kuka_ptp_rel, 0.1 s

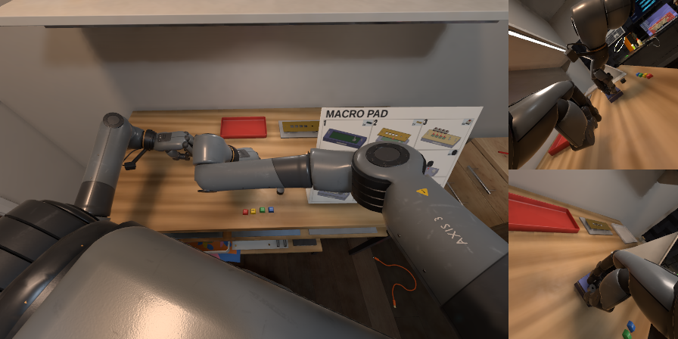R joints 81 -5 -95 80 54 -99 140, 447 193 42, 0 0 -100, 83 -56 0, 15, tips 17 31 123, 25 63 125, 6 62 124, -13 40 67. L joints -13 31 29 107 102 -87 -71, 420 359 66, 25 -47 -85, -40 75 -53, 0, tips 23 -44 81, 23 -47 124, 6 -44 75, -13 -41 67. Torso joints 632. Head 22 56. Camera 116 27 595, 52 21 -83, 37 -93 0

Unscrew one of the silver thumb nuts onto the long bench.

R: PTP_REL {A1 -0.01, A2 0.20, A3 0.03, A4 0.25, A5 -0.03, A6 -0.05, A7 0.02}
R: GRIP(12.9)
R: SET_thumb({thumb_x -0.1, thumb_y 1.1, thumb_z 0.0})
R: SET_index({index_x 0.1, index_y -4.0, index_z -1.0})
R: SET_middle({middle_x 0.0, middle_y -2.1, middle_z 0.0})
